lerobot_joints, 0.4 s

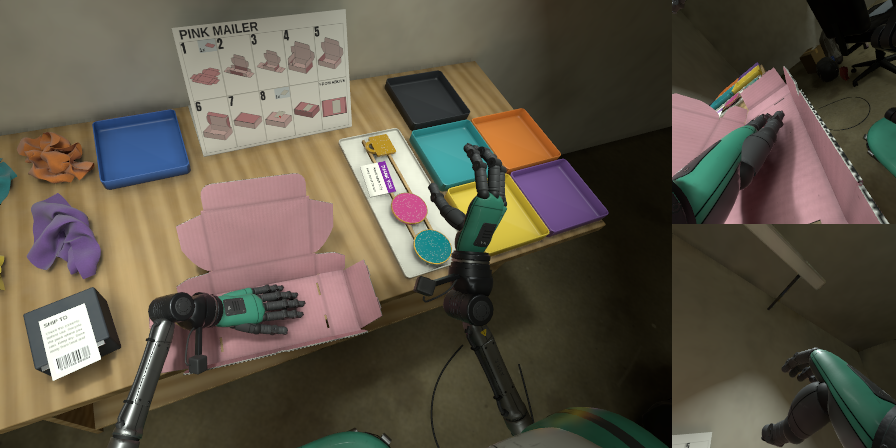R joints -6 19 0 134 -76 -31 108, 497 -294 1147, 100 -8 -6, 3 -42 91, 78, tips 15 0 124, 21 93 125, 4 93 125, -13 94 122, -28 95 107. L joints 33 26 -37 81 80 -73 -68, 456 59 771, -5 -17 -98, 0 98 -17, 30, tips 55 -104 74, 27 -143 97, 4 -154 101, -18 -146 96, -40 -122 86. Torso joints 273. Base. Camera 182 103 1654, 45 -29 -84, -35 -93 13
{"right_j1.pos": -6.2, "right_j2.pos": 18.7, "right_j3.pos": 0.4, "right_j4.pos": 134.5, "right_j5.pos": -76.0, "right_j6.pos": -30.9, "right_j7.pos": 107.6, "right_grip.pos": 81, "right_thumb_x.pos": 15.1, "right_thumb_y.pos": 0.1, "right_thumb_z.pos": 124.3, "right_index_x.pos": 21.4, "right_index_y.pos": 92.9, "right_index_z.pos": 125.4, "right_middle_x.pos": 4.1, "right_middle_y.pos": 93.4, "right_middle_z.pos": 125.2, "right_ring_x.pos": -12.6, "right_ring_y.pos": 93.5, "right_ring_z.pos": 121.7, "right_little_x.pos": -28.1, "right_little_y.pos": 94.9, "right_little_z.pos": 107.1, "left_j1.pos": 32.9, "left_j2.pos": 25.7, "left_j3.pos": -36.6, "left_j4.pos": 81.0, "left_j5.pos": 79.9, "left_j6.pos": -73.0, "left_j7.pos": -68.2, "left_grip.pos": 31, "left_thumb_x.pos": 55.1, "left_thumb_y.pos": -103.8, "left_thumb_z.pos": 74.1, "left_index_x.pos": 27.0, "left_index_y.pos": -143.0, "left_index_z.pos": 96.9, "left_middle_x.pos": 4.2, "left_middle_y.pos": -154.1, "left_middle_z.pos": 100.8, "left_ring_x.pos": -17.7, "left_ring_y.pos": -145.5, "left_ring_z.pos": 96.4, "left_little_x.pos": -39.8, "left_little_y.pos": -122.4, "left_little_z.pos": 85.5, "t1.pos": 272.5, "forward.pos": 0.0, "left.pos": 0.0, "turn_left.pos": 0.0}

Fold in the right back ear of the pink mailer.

{"right_j1.pos": 1.4, "right_j2.pos": 14.1, "right_j3.pos": -6.9, "right_j4.pos": 130.8, "right_j5.pos": -49.0, "right_j6.pos": -63.4, "right_j7.pos": 76.3, "right_grip.pos": 81, "right_thumb_x.pos": 14.8, "right_thumb_y.pos": 0.8, "right_thumb_z.pos": 123.8, "right_index_x.pos": 22.0, "right_index_y.pos": 92.3, "right_index_z.pos": 125.5, "right_middle_x.pos": 4.1, "right_middle_y.pos": 93.6, "right_middle_z.pos": 125.2, "right_ring_x.pos": -12.6, "right_ring_y.pos": 93.6, "right_ring_z.pos": 121.7, "right_little_x.pos": -28.1, "right_little_y.pos": 95.0, "right_little_z.pos": 107.1, "left_j1.pos": 33.9, "left_j2.pos": 25.2, "left_j3.pos": -38.3, "left_j4.pos": 80.1, "left_j5.pos": 77.2, "left_j6.pos": -73.2, "left_j7.pos": -66.0, "left_grip.pos": 15, "left_thumb_x.pos": 54.8, "left_thumb_y.pos": -103.9, "left_thumb_z.pos": 74.3, "left_index_x.pos": 27.1, "left_index_y.pos": -143.2, "left_index_z.pos": 96.7, "left_middle_x.pos": 0.2, "left_middle_y.pos": -137.3, "left_middle_z.pos": 116.0, "left_ring_x.pos": -17.2, "left_ring_y.pos": -144.4, "left_ring_z.pos": 97.1, "left_little_x.pos": -39.8, "left_little_y.pos": -122.5, "left_little_z.pos": 85.4, "t1.pos": 272.9, "forward.pos": 0.0, "left.pos": 0.0, "turn_left.pos": 0.0}
